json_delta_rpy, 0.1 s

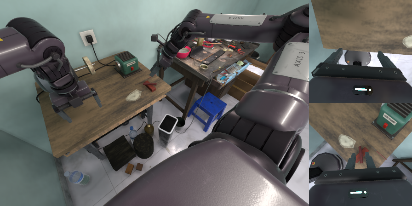R 535 -373 109, 37 42 -83, 74 -67 0, 29. L 512 -10 98, 0 0 -100, 0 -100 0, 110. Camera 116 -51 497, 50 -40 -77, -62 -78 0

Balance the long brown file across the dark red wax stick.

{"right": {"position": {"x": 3.1, "y": -2.4, "z": 0.0}, "rotation": {"roll": -1.0, "pitch": 0.3, "yaw": 1.5}, "grip": 0.22}}
